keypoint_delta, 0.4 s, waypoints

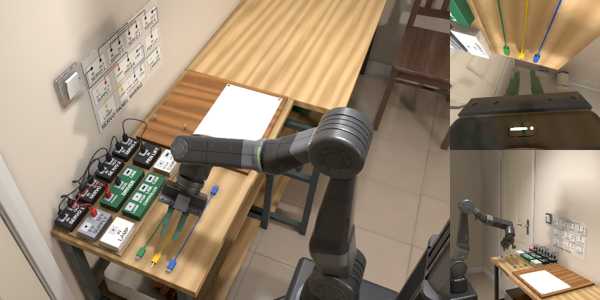R -131 958 625, -36 75 -55, 93 29 -22, 21. Base. Camera 1045, 0 72 69, 100 -1 0

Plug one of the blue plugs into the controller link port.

R503554495516486470515462457 B500500500
